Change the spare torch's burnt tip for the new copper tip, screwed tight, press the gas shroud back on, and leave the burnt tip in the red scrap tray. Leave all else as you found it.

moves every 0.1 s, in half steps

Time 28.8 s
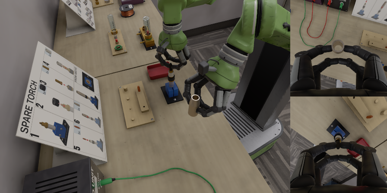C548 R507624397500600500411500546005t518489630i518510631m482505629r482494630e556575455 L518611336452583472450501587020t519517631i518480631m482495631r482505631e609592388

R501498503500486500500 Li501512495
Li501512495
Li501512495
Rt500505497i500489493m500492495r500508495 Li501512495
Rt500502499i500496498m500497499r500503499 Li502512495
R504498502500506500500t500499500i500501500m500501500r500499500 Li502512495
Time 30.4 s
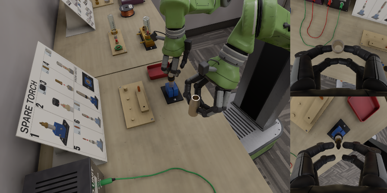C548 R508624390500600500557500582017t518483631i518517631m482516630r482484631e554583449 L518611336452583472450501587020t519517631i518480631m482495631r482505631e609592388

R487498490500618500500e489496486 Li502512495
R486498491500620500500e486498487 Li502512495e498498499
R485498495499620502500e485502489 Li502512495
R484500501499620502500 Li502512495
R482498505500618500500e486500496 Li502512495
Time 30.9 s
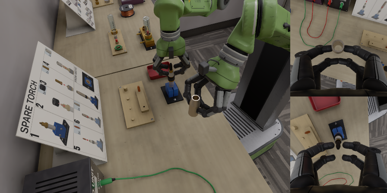C548 R504624388500600500599500487017t518483631i518517631m482516630r482484631e551584446 L519611336452583472450501587020t519517631i518480631m482495631r482505631e609593388

R483498507500618500500e489494499 Li502512495
R485498513500618500500e492496503 Li502512495
R488500516500620500500e495502506 Li502512495
R490498517499620502500e495502506 Li502512495
R493498519500620500500e498502508 Li502512495
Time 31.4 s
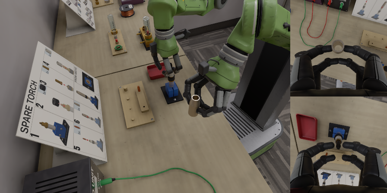C548 R500624391500600500534500406017t518483631i518517631m482516630r482484631e549583447 L518611336452583472450501587020t519517631i518480631m482495631r482505631e610592388

R499498521500620500500e498504510 Li502512495
R503498521500618500500e504502511 Li503512495
R507498519500620500500e507498512 Li503512495e493508497
R509498518500620500500e507498512 Li503512495
R514500518500620500500e508504511 Li503512495
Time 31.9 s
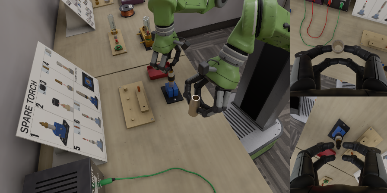C548 R501624396500600500432500427017t518483631i518517631m482516630r482484631e551584450 L519611336452583472450501587020t519517631i518480631m482495631r482505631e609593387

R515498514500614500500e509508509 Li503512495
R515500510500592500500 Li503512495
R513500506500568500500 Li503512495
R507498503500538500500 Li503512495
R504498502500518500500 Li503512495
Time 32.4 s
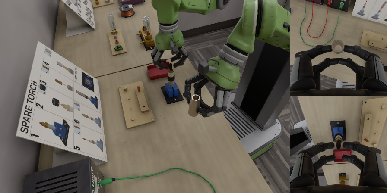C548 R504624398500600500402500482017t518483631i518517631m482516630r482484631e553586452 L518611336452583472450501587020t519517631i518480631m482495631r482505631e609593387

Li503512495
Li503512495
Li503512495
Li503512495
Rt500503500i500497500m500498501r500503500 Li503512495
R501498503500498500500t500506500i500495500m500496501r500505500 Li503512495
Ri500495500m500495500r500505500 Li503512494
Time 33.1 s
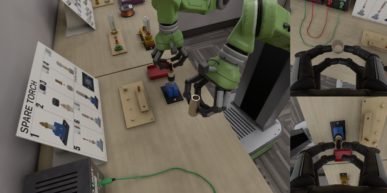C548 R504624397500600500401500483012t518486631i518514631m482514631r482486631e552586452 L518611336452583472450501587020t519517631i518480631m482495631r482505631e609593387

R501498503500498500500t500504500i500495500m500495500r500505500 Li503512494
R501500503500498500500t500498500i500495500m500495500r500505500 Li503512495
R501500503500498500500t500498499i500500499m500495500r500505500 Li503512495
R501500503500498500500m500495499r500505499 Li503512495
R503500504500498500500t500503499i500496498m500498498r500502498 Li503512495
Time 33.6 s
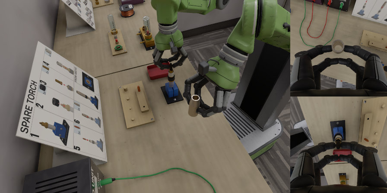C548 R503624398500600500402500481010t518486631i518512630m482507631r482493631e552586452 L518611336452583472450501587020t519517631i518480631m482495631r482505631e609593387

R502498501500494500500t500506497i500491496m500494495r500506495 Li503512495
R498498499500476500500t500509496i500487494m500490493r500510493 Li503512495
R496498500500452500500i500487493 Li504512495
R491498496500420500500i500487493m500490494r500510494 Li504512495
R488498492500394500500 Li504512494
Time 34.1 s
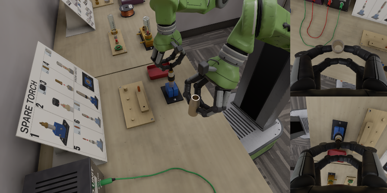C548 R502624397500600500410500457005t518489630i518510630m482506629r482494629e552584451 L518611336452583472450501587020t519517631i518480631m482495631r482505631e609593387

R490498489500384500500t500508495 Li504512494
R493498486500382500500i500486492 Li504512495
R498498486500380500500 Li504512495
R501498485498380499500 Li504512495
R505498485498380499500 Li504512495
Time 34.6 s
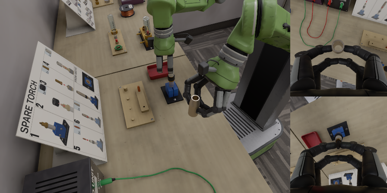C548 R500624393501600501504500400005t518489630i518510630m482506629r482494629e550578449 L518611336452583472450501587020t519517631i518480631m482495631r482505631e609593387

R510498485500380500500 Li504512495
R512498488499382502500 Li504512495
R516498490500382500500 Li504512494
R519498493500382500500 Li504512494
R520498496500382500500 Li504512495
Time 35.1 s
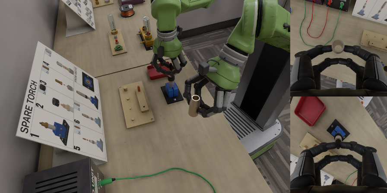C548 R503624388500600501590500457005t518489630i518510631m482506629r482494629e551573447 L519611336452583472450501587020t519517631i518480631m482495631r482505631e609593387

R521498501498380499500e509494504 Li504512495
R520498505498380499500e511502505 Li504512495
R520498509500380500500e510506507 Li504512495
R518498513500382500500e511504510 Li504512495
R515498516500382500500e510506511 Li504512494
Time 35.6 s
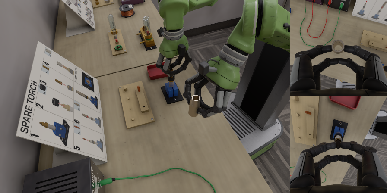C548 R508624389500600500580500561005t518489630i518510630m482506629r482494629e555573449 L519611336452583472450500587020t519517631i518480631m482495631r482505631e609593387

R511498519500382500500e507508512 Li504512494
R508498521500380500500e506508512 Li504512495
R503498521500382500500e506506512 Li504512495
R500498522500382500500e502506510 Li504512495
R497498521500380500500e500506509 Li504512495
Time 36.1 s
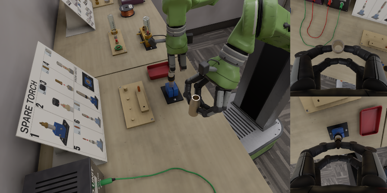C548 R509624393500600500495500600005t518489630i518510630m482506629r482494629e557575453 L519611336452583472450501587020t519517631i518480631m482495631r482505631e609593387

R493498519500380500500e497502507 Li504512495
R490498517501384498500e494498504 Li505512494
R490498513501404498500e495498502 Li505512494
R492498507500428500500e495498502 Li505512494
R496498505500460500500 Li505512495
